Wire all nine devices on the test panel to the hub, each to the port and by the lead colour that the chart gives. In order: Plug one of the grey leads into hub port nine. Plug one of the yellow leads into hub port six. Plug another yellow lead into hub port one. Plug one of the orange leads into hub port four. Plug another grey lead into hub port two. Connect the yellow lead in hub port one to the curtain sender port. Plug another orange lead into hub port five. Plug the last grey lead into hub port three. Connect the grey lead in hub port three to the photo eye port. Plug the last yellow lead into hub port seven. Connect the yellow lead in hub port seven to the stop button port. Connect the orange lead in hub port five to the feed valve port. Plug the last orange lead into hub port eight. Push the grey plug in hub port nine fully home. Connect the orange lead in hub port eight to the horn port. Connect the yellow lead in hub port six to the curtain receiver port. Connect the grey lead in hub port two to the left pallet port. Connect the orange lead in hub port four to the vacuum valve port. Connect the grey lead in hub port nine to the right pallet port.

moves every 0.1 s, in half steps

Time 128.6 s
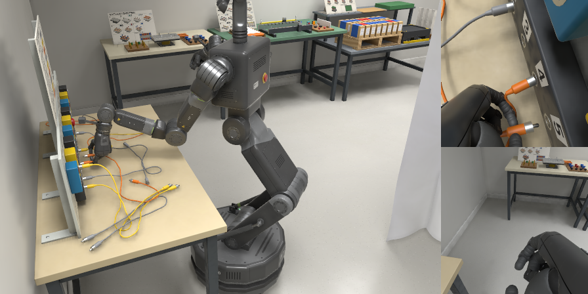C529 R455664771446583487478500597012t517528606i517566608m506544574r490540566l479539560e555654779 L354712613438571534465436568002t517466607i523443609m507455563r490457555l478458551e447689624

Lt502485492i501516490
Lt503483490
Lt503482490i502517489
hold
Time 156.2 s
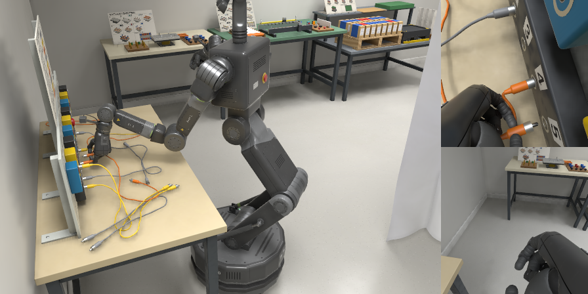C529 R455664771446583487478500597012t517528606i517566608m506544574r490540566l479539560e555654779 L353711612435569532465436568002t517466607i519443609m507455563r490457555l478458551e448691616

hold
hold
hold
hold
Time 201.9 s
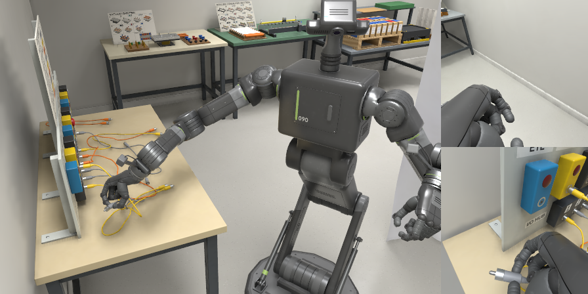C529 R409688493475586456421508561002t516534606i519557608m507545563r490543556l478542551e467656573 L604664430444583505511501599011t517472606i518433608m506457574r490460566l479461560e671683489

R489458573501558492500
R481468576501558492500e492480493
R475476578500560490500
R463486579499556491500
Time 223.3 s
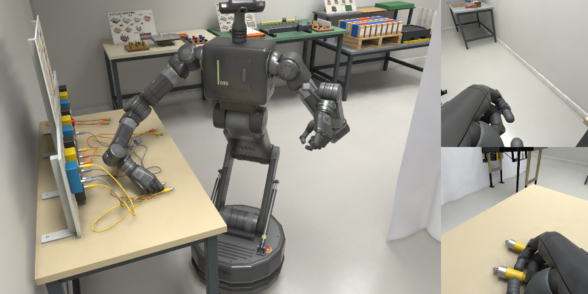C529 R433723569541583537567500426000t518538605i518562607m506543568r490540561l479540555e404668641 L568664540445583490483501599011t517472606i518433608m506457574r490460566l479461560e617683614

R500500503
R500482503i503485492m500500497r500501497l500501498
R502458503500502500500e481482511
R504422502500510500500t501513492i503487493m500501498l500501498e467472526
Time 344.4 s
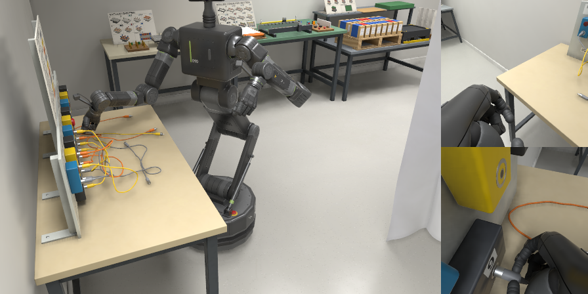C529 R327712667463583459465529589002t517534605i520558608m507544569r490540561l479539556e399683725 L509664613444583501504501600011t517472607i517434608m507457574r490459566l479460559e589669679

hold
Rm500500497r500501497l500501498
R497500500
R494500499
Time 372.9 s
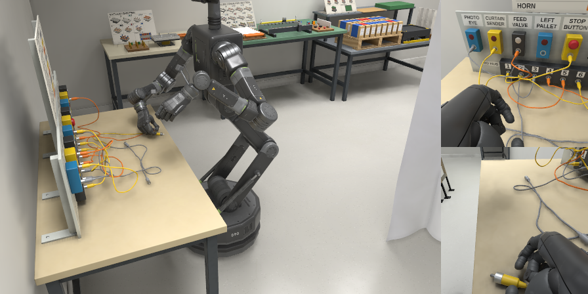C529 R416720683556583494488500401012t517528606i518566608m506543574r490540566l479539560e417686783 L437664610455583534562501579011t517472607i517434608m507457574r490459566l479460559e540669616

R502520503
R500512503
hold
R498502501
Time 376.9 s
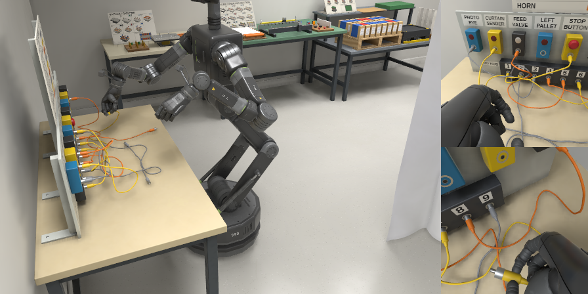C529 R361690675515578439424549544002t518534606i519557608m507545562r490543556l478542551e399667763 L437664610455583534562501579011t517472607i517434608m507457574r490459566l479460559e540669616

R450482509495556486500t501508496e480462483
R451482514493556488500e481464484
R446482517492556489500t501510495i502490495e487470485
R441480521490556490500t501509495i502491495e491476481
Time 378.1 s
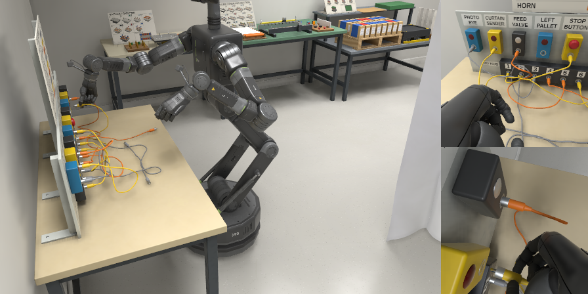C529 R327681680478571433479564574002t518534606i518557608m507545562r490543556l478542551e393649751 L437664610455583534562501579011t517472607i517434608m507457574r490459566l479460559e540669616

Rt501508496i502492496
hold
hold
hold
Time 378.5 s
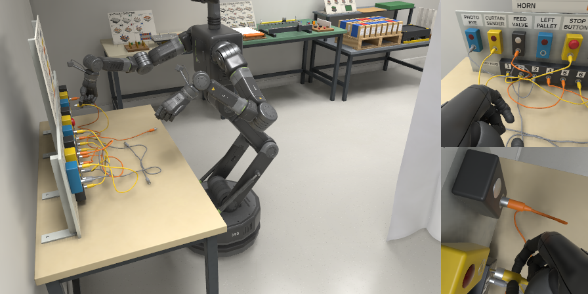C529 R327681680478571433479564574002t518534606i519557608m507545562r490543556l478542551e393649751 L437664610455583534562501579011t517472607i517434608m507457574r490459566l479460559e540669616

hold
R497498502502496499500
R494498502500494497500
R491496501500496497500
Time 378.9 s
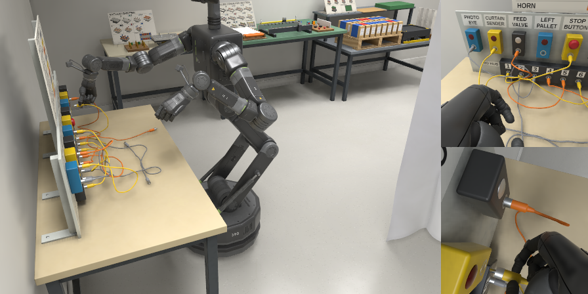C529 R326681680481571433478564574002t518534606i519557608m507545562r490543556l478542551e393648750 L437664610455583534562501579011t517472607i517434608m507457574r490459566l479460559e540669616

R490498500500498497500
R492496499
R492498499
R493498500
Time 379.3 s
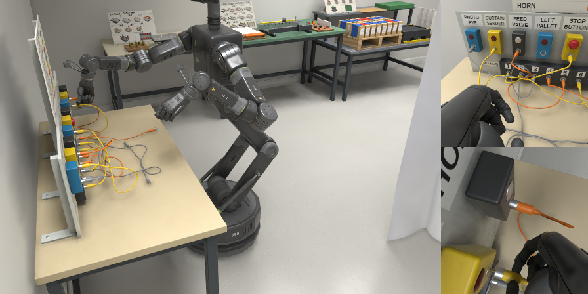C529 R324681679482572433478564574002t518534606i519557608m507545562r490543556l478542551e393645748 L437664610455583534562501579011t517472607i517434608m507457574r490459566l479460559e540669616

R493498500500502503500
R493496500498504504500
R494498499498506504500
R493498498498506504500t502509495i501490494
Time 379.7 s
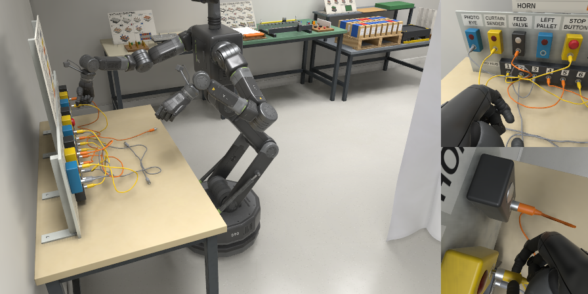C529 R323681679478571433479564574002t517534606i519558608m507545562r490543556l478542551e393645748 L437664610455583534562501579011t517472607i517434608m507457574r490459566l479460559e540669616

R492498499499506506500t502511494i501488493
R492498499499506506500t503513493i502487492
R492498499498504504500t503514493i503486492
R490498500498504504500t504516491i504484490
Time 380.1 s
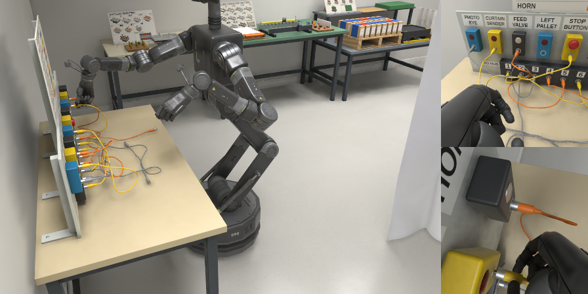C529 R322681678474569433479564574002t516534606i518557608m507545562r490543556l478542551e393646747 L437664610455583534562501579011t517472607i517434608m507457574r490459566l479460559e540669616

R489498498498504504500t504517491
R489498498
R487498499
R486498498
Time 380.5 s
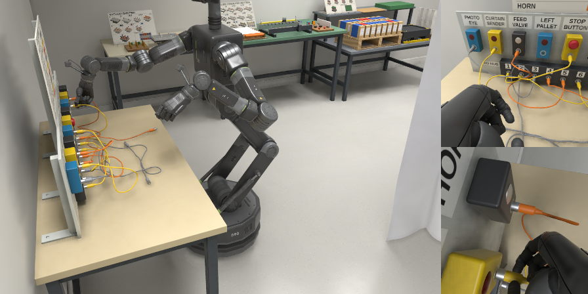C529 R321681678472569433480564574002t516534606i518557608m507545562r490543556l478542551e393646747 L438664610455583534562501579011t517472607i517434608m507457574r490459566l479460559e540669616

R489498498
hold
hold
hold
hold
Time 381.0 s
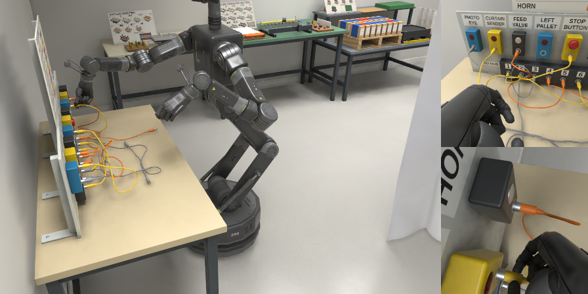C529 R321681678472569433480564574002t516534606i518557608m507545562r490543556l478542551e393645746 L437664610455583534562501579011t517472607i517434608m507457574r490459566l479460559e540669616

R496498501 L481510514
R500498503 L460522529
R502498503 L435534547500504500500
R505498504t503513493i502488493 L420544561500508500500
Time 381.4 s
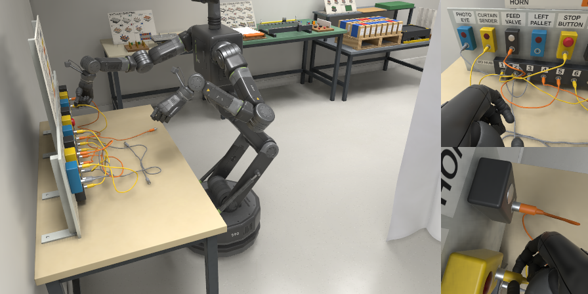C529 R321681678472569433479564574002t517534606i518557608m507545562r490543556l478542551e393646747 L430669615456583535563501578011t517472607i517434608m507457574r490459566l479460559e536669613

Rt501505498i501495498 L411548572500512500500e420524489
R500496503t499500500i499500500 L410546580500514500500e405540505
Rt498499499i495501499 L408542587500516500500e398550520
R501492502t499498499i498501499 L408542592500518500500
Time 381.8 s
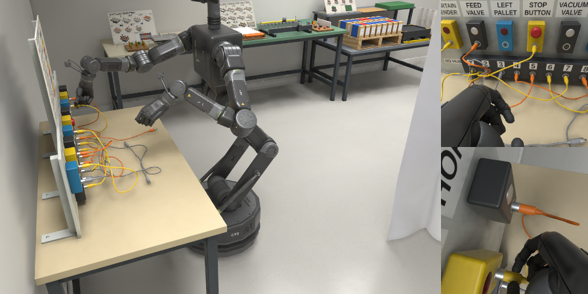C529 R321681678472569433479564574004t516533607i519559609m507545562r490543556l478542551e393646747 L411679630460583539570500572011t517472607i517434608m507457574r490459566l479460559e517675613

R512476506t500497500i499501499 L408544592500518500500
R525456514t500494500i499506499m500499502r500499501l500499501 L409550586500518500500
R544438533501498502500i499507499m500499506r500499502e487510547 L419568569501518502500
R556432553505496504500t501498500r500498506l501498505e484514563 L432588549501516502500
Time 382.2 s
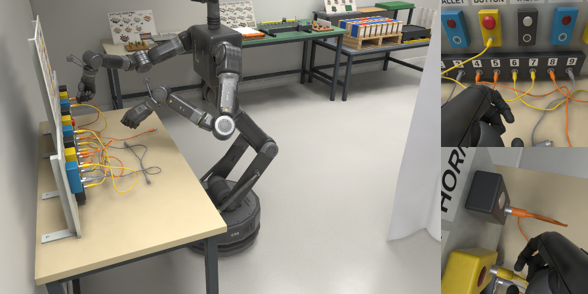C529 R326674681472569433479564574012t516527606i517565608m507544565r490542557l478541551e392647752 L392690647466583544579500562011t517472607i517434608m507457574r490459566l479460559e498684622

R542448585513490508500i500501500m500500506r500499504l501499504e485514581 L454602526500512500500
R523468610521482512500m500500506r500499507l501498504 L473602507500508500500
R513488627528476514500l500499504 L487586499
R520502629530474518500m500500503r500499503l500500504 L495560504
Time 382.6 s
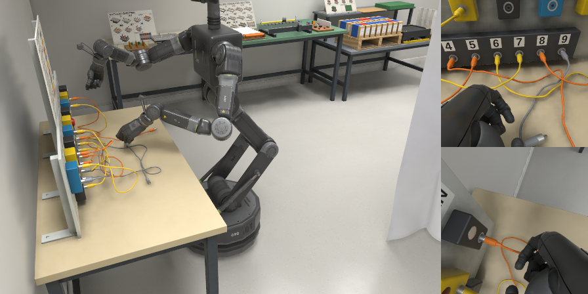C529 R332666701473575439466551579012t517528606i517566608m507544573r490540564l479539557e389651772 L385710650469583547583499556011t517472607i517434608m507457574r490459566l479460559e497688627

R528508626530476520500r500500502 L499530506
R535510626528476522500e521510631
R540506622528474522500e530500636
R546504620526474523500e542492635
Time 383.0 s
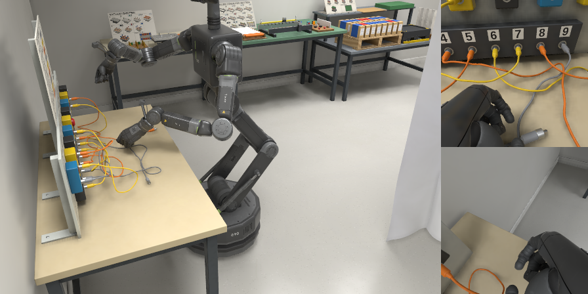C529 R338668728470581450445528579012t517528606i517566608m507544574r490540566l479539559e393653798 L385714651469583546583500556011t517472607i517434608m507457574r490459566l479460559e498689629

R554496614525476524500e553484634
R561492611523476525500
R565484603518480521500
R566480593513486515500
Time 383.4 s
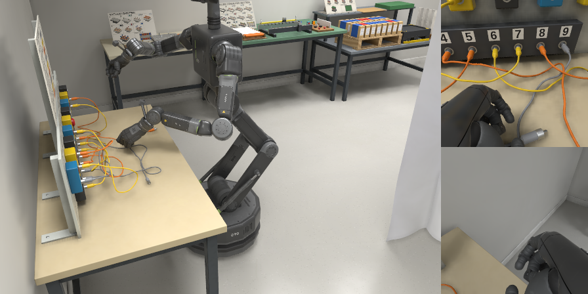C529 R347668749464583457431507572012t517528606i517566608m507544574r490540566l479539560e406648826 L385714651469583546583500556011t517472607i517434608m507457574r490459566l479460559e498689629

R555480569508492507500
R541484547
R522490523
R508494507500500500500
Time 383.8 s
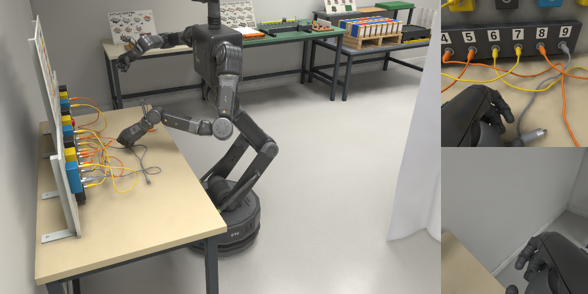C529 R358664763462583459427501569012t517528606i517566608m507544574r490540566l479539560e415640839 L385714651469583546583500556011t517472607i517434608m507457574r490459566l479460559e498689629

hold
hold
hold
hold
hold
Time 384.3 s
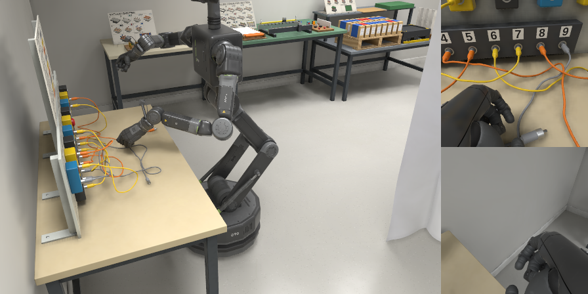C529 R358664763462583459427501569012t517528606i517566608m507544574r490540566l479539560e416640839 L385714651469583546583500556011t517472607i517434608m507457574r490459566l479460559e498689629

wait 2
L495508506
R500498497 L491518514500498500500
L488526521500496500500
L491528519
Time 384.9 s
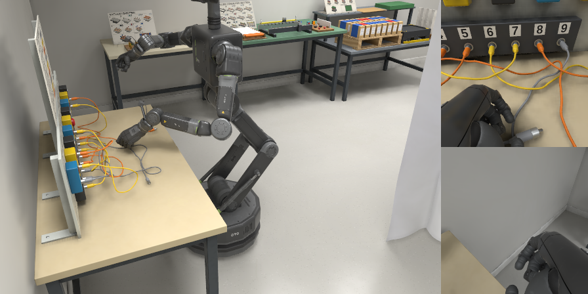C529 R358664762462583459427501569012t517528606i517566608m507544574r490540566l479539560e415640839 L383717653468583546582500558011t517472607i517434608m507457574r490459566l479460559e496690632

L494528512
L498526504498498501500
L498522501
L500514500
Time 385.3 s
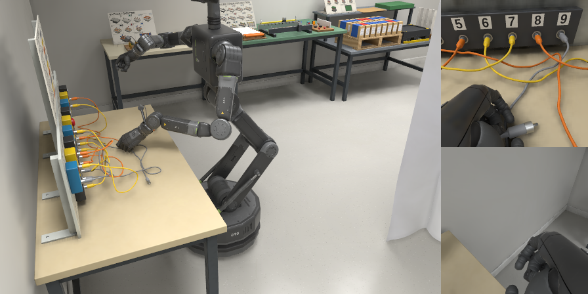C529 R358664762462583459427501569012t517528606i517566608m507544574r490540566l479539560e415640839 L382723655467583545581500559011t517472607i517434608m507457574r490459566l479460559e496692635

hold
Li500499500
L502506499502500499500t500497500i500503500
Lt500495499i500505500
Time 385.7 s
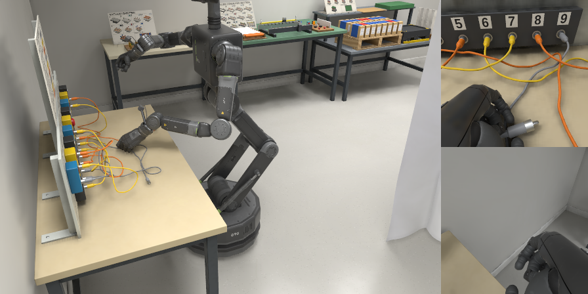C529 R358664762462583459427501569012t517528606i517566608m507544574r490540566l479539560e415640839 L382723655467583545581501559010t517471607i517435608m507457574r490459566l479460559e496692635

hold
Lt500497500i501505500
Lt500503500i501505500
Li501505500
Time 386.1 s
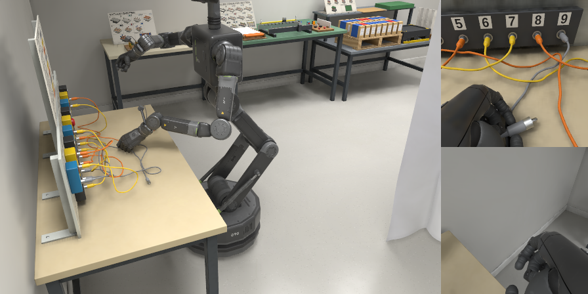C529 R358664762462583459427501569012t517528606i517566608m507544574r490540566l479539560e415640839 L382723655467583545581501559005t518468607i518439608m507457574r490460566l479460559e496692635

Li500505500
Li500505500
Li500505500
Li501506499
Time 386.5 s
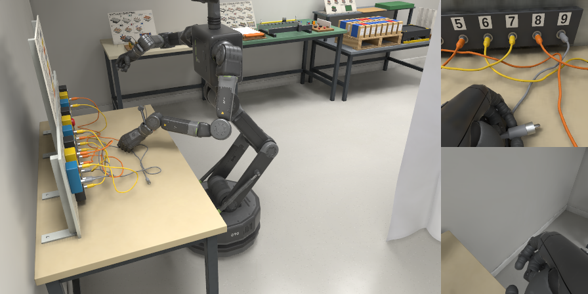C529 R358664762462583459427501569012t517528606i517566608m507544574r490540566l479539560e415640839 L382723655467583545581501559006t517471606i518444609m507457574r490460566l479460559e496692635

Li500501499
Lt500493498i501506496m500499499r500500499l500500499
Lt501486494i502512492m500500497r500500497l500500497
L503502500t502482492i504516490
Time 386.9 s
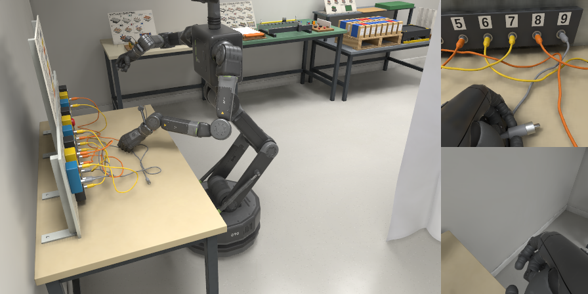C529 R358664762462583459427501569012t517528606i517566608m507544574r490540566l479539560e415640839 L382723655467583545581501559003t517468606i519445608m507456573r490460565l479460558e496692635

L503484500i503517490m500500497r500500497
L502460499t502484491m500500497r500500497l500500498
L500428497500494500500t502486492i504516490m500500497r500500497l501499498
L499406496500486500500t501491495i502513493m500500497r500500497l501499498e477492492
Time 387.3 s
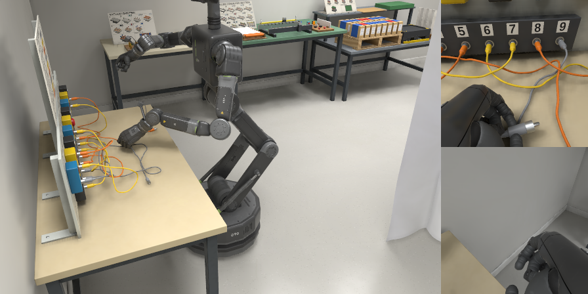C529 R358664762462583459427501569012t517528606i517566608m507544574r490540566l479539560e415640839 L382716655467583544580500560001t518467606i518444609m507457569r490460561l479460555e495692634

L497392492499474498500t500493496i502511494m500500497r500500497l500499498
L494388482498462497500t500491495i502513493m500500497l500500498
L490392470498452497500t501489494i502515491m500500497r500499497l500500498
L487400458498448497500t501488493i503516490m500500497l500499498
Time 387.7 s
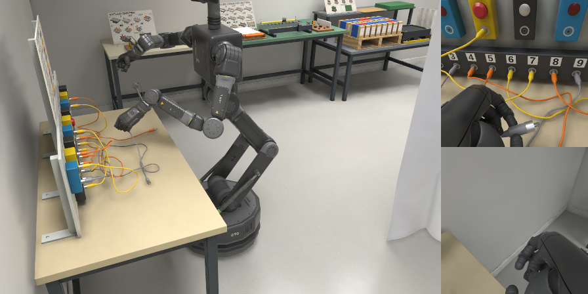C529 R358664762462583459427501569012t517528606i517566608m507544574r490540566l479539560e415640839 L381694651458584534563500578001t518467607i519444610m507457565r490459558l479459552e486691637

L482410444496446495500t501486492i503518488m500499498
L477418435496446495500t502484491i504519487r499499499
L476430423499444496500m500499499e418458503
L476438413499444496500r499498499
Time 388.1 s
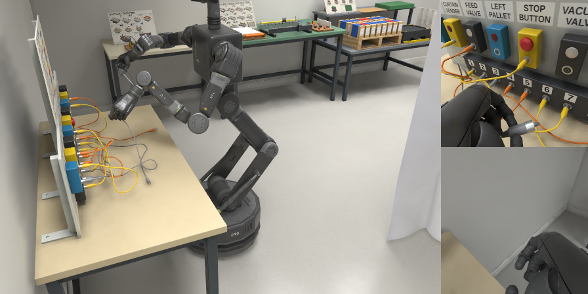C529 R358664762462583459427501569012t517528606i517566608m507544574r490540566l479539560e415640839 L377677638451586515529500596001t518467607i518444609m507456563r490458556l478458551e469685639

L478452405498446494500t502486492i504517489
L480464401498446494500i504518488
L483486401499446496500t501484491i504518487
L486504399499446496500
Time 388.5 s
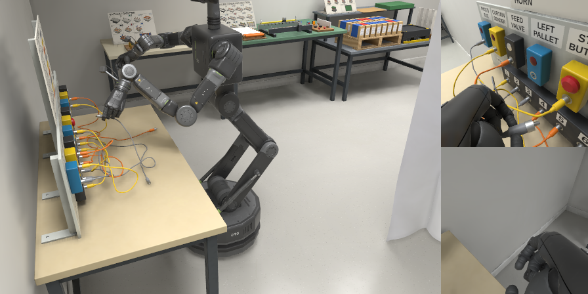C529 R357664762462583459427501569012t517528606i517566608m507544574r490540566l479539560e415640839 L372670617452588496491500600002t518467606i518444609m507455563r490457556l478458551e457675638

L489526397499450496500e470464490
L487540401500458497500e476468488
L479548407500470497500e479468491
L468546419499482498500e474466494
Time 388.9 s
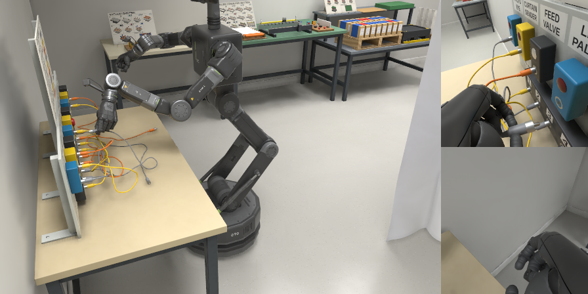C529 R357664762462583459427501569012t517528606i517566608m507544574r490540566l479539560e415640839 L369678596458589482461500592002t518467606i519444609m507455563r490457556l478458551e451668636

L464530444498492501500
L469516468
R503496500 L481504487
L494500495500500500500
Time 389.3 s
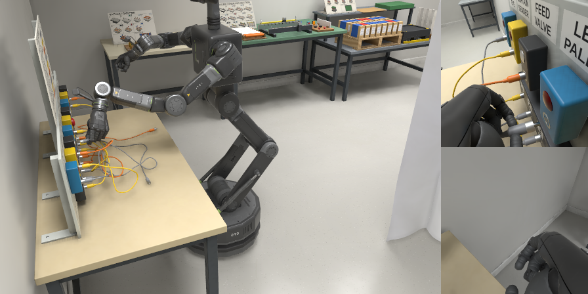C529 R357664762462583459427501569012t517528606i517566608m507544574r490540566l479539560e415640839 L363682588459589480457500591002t518467606i519444609m507455563r490457556l478458551e446662636

Lt502486492i504517488
Lt501491495i502513492
Lt501494497i502510494
hold
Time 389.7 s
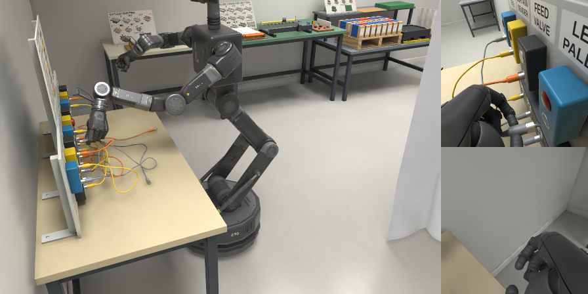C529 R357664762462583459427501569012t517528606i517566608m507544574r490540566l479539560e415640839 L363682588459589480457500590002t518467607i520444610m507455563r490457556l478458551e446662636

hold
hold
hold
L500496497500502497500
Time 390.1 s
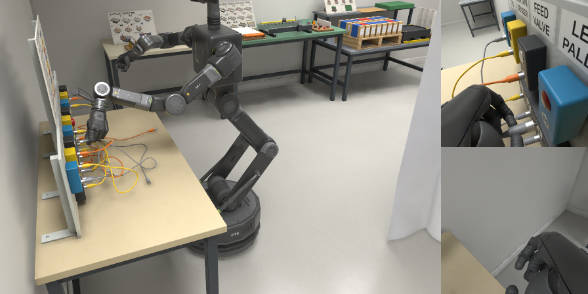C529 R357664762462583459427501569012t517528606i517566608m507544574r490540566l479539560e415640839 L363682588459589480457500590002t518467607i518444609m507455563r490457556l478458551e446662636

L499494496502502496500
L496492495502502496500
L496496498
L496496498
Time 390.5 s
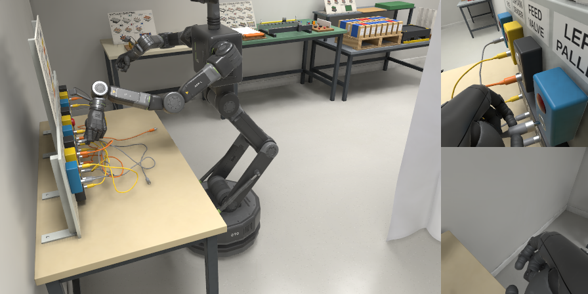C529 R357664762462583459427501569012t517528606i517566608m507544574r490540566l479539560e415640839 L361682587461590482459501591002t518467607i518444609m507455563r490457556l478458551e444660636

L496498498
L495496496
L495498496
L495498496498498504500
